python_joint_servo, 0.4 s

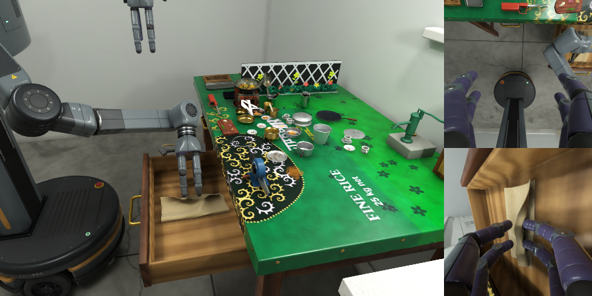R joints 33 30 -58 69 6 -102 -52, 628 -431 656, -4 -77 -64, 3 64 -77, 19, tips 22 -19 176, 22 19 176, -22 19 176, -22 -19 176. L joints 93 27 -84 93 -87 98 -24, 534 -34 1020, 0 0 -100, 0 -100 0, 151, tips 22 88 176, 22 -88 176, -22 -88 176, -22 88 176. Torso joints 596. Camera 585 -1127 1268, 17 82 -54, 98 -20 0
right.servo_j([0.568, 0.521, -1.016, 1.203, 0.111, -1.781, -0.904])
right.gripper.move(0.019)
right.move_thumb(0.022, -0.019, 0.176)
right.move_index(0.022, 0.019, 0.176)
right.move_middle(-0.022, 0.019, 0.176)
right.move_ring(-0.022, -0.019, 0.176)
left.servo_j([1.621, 0.470, -1.458, 1.621, -1.518, 1.705, -0.414])
left.gripper.move(0.151)
left.move_thumb(0.022, 0.088, 0.176)
left.move_index(0.022, -0.088, 0.176)
left.move_middle(-0.022, -0.088, 0.176)
left.move_ring(-0.022, 0.088, 0.176)
torso.move(0.596)

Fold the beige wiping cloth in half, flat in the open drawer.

right.servo_j([0.564, 0.528, -0.983, 1.313, 0.123, -1.860, -0.913])
right.gripper.move(0.031)
right.move_thumb(0.022, -0.026, 0.176)
right.move_index(0.022, 0.025, 0.176)
right.move_middle(-0.022, 0.025, 0.176)
right.move_ring(-0.022, -0.025, 0.176)
left.servo_j([1.622, 0.470, -1.458, 1.622, -1.518, 1.705, -0.413])
